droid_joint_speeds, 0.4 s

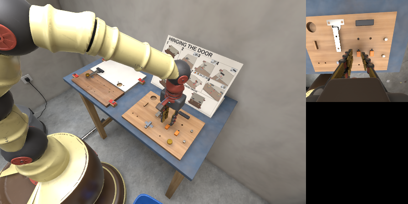R joints 34 6 26 90 1 58 -34, 492 -301 56, 0 2 -100, 0 -100 -2, 30. Torso joints 58. Base. Camera 127 -486 642, 52 40 -76, 63 -78 2

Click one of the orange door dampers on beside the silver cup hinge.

[0.01, 0.02, 0.02, 0.00, -0.01, -0.04, -0.01, 0.77, 0.000, 0.000, 0.000, 0.000]
